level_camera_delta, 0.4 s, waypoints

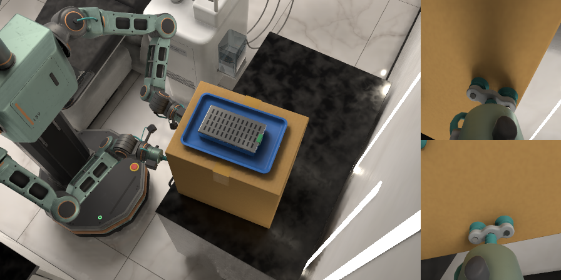R -166 1391 566, 95 0 -32, 0 -100 0, 0. L -91 1451 718, 81 0 -59, 59 -1 81, 40. Camera 1587, -4 91 42, 100 4 0

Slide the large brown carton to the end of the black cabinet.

R464499466500507499500 L483498461500510499500
